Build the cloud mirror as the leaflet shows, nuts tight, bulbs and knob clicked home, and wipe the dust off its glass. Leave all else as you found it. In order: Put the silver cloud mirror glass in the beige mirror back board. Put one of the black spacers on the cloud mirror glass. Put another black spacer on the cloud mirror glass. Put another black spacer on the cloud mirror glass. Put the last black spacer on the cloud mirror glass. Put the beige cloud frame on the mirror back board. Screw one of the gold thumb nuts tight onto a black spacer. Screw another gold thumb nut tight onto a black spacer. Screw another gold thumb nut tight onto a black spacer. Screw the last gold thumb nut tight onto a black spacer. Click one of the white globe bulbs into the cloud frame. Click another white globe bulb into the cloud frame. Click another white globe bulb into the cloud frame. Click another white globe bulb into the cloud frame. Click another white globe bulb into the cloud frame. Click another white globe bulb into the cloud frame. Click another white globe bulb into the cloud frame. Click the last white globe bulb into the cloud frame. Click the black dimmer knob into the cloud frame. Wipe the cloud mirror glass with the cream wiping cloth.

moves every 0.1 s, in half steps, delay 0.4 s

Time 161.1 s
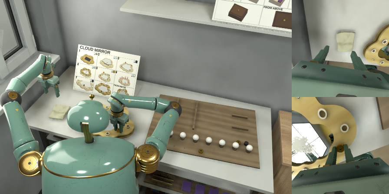C540 R469783508501600500580499440024e540741507 L371761557501600500592499460070e352711487

R500500498500598500500
R500500498500578500500
R500500498500556500500
R500500498500530500500
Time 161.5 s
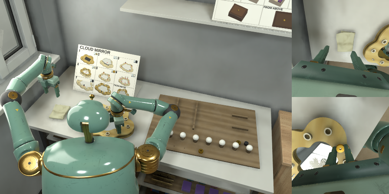C540 R469783508500600500516500401024e539747507 L371761557501600500591499460070e352711487

R500500498500510500500
hold
hold
hold
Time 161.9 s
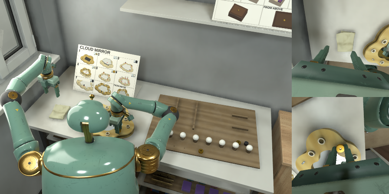C540 R469783508500600500464500407024e537751508 L371761557501600500591499460070e352711487

R500500498500500500509
hold
hold
hold
R500498500500488500500
